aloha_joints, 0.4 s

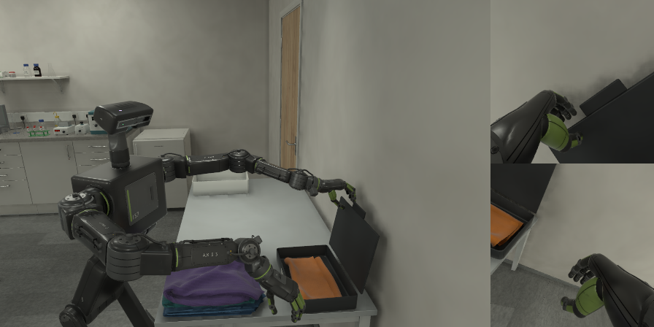R joints 89 27 -100 73 67 -50 44, 651 -116 173, 0 0 -100, 98 22 0, 38, tips 15 20 124, 21 73 125, 5 73 125, -13 74 121, -27 76 109. L joints 92 40 -99 60 24 -46 81, 764 411 299, 51 26 -82, -73 -37 -57, 32, tips 15 -23 125, 21 -70 125, 4 -70 125, -13 -71 121, -27 -73 109. Torso joints 470. Base. Camera 847 -873 852, -36 89 -30, 93 37 -2
[1.599, 0.705, -1.726, 1.041, 0.416, -0.803, 1.422, 0.34, 0.015, -0.023, 0.125, 0.021, -0.070, 0.125, 0.004, -0.070, 0.125, -0.013, -0.071, 0.121, -0.027, -0.073, 0.109, 1.556, 0.475, -1.741, 1.277, 1.161, -0.880, 0.774, 0.40, 0.015, 0.020, 0.124, 0.021, 0.073, 0.125, 0.005, 0.073, 0.125, -0.013, 0.074, 0.121, -0.027, 0.076, 0.109, 0.470, 0.000, 0.000, 0.000]

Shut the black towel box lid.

[1.576, 0.699, -1.722, 1.025, 0.394, -0.790, 1.441, 0.33, 0.015, -0.023, 0.125, 0.021, -0.070, 0.125, 0.004, -0.070, 0.125, -0.013, -0.071, 0.122, -0.027, -0.073, 0.109, 1.556, 0.475, -1.741, 1.277, 1.161, -0.879, 0.774, 0.39, 0.015, 0.020, 0.124, 0.021, 0.073, 0.125, 0.005, 0.073, 0.125, -0.013, 0.074, 0.121, -0.027, 0.076, 0.109, 0.470, 0.000, 0.000, 0.000]
